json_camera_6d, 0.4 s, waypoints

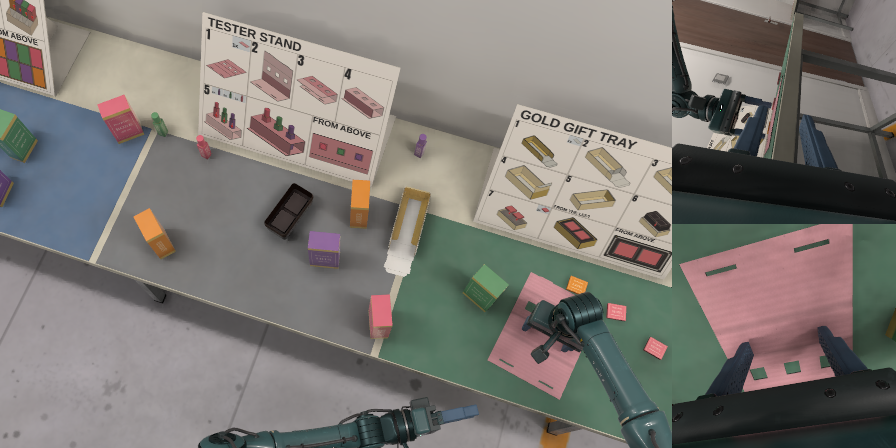R 431 229 1430, 0 35 94, -87 -46 17, 77. L 269 378 1405, 98 -19 7, 0 35 94, 39. Base. Camera 1445, 0 -35 -94
{"right": {"position": [0.431, 0.229, 1.430], "rotation": [-0.493, 0.814, -0.306, -0.870, -0.463, 0.170], "gripper": 0.077}, "left": {"position": [0.269, 0.378, 1.405], "rotation": [0.199, 0.918, -0.343, 0.000, 0.350, 0.937], "gripper": 0.039}, "base": [0.000, 0.000, 0.000]}

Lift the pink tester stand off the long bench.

{"right": {"position": [0.432, 0.235, 1.442], "rotation": [-0.494, 0.814, -0.306, -0.870, -0.463, 0.170], "gripper": 0.077}, "left": {"position": [0.269, 0.378, 1.405], "rotation": [0.199, 0.918, -0.343, 0.000, 0.350, 0.937], "gripper": 0.039}, "base": [0.000, 0.000, 0.000]}
